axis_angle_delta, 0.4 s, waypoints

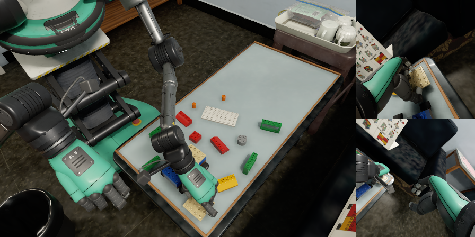R 575 -142 258, 0 0 -100, 98 17 0, 29, tips 15 25 124, 24 69 125, 6 69 125, -10 40 66, -22 39 60. L 644 22 37, 0 0 -100, -100 -9 0, 35, tips 15 -13 112, 15 -81 113, 6 -44 70, -10 -41 62, -21 -40 57. Camera 837 -145 699, -54 38 -76, 65 76 -8

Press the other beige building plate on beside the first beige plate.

right position: 0.0 0.0 -0.1; gripper: 2.9; thumb: 0.0 0.0 0.0; middle: 0.0 0.0 0.0; ring: 0.0 0.0 -0.1; little: 0.0 0.0 0.0
left position: 0.0 0.0 0.4; rotation: 0.58 0.79 0.19 0.1; gripper: 2.0; thumb: 0.1 -1.1 -0.2; index: 0.2 1.2 -0.3; middle: 0.0 0.0 -0.2; ring: 0.0 -0.1 -0.2; little: 0.0 0.0 -0.1
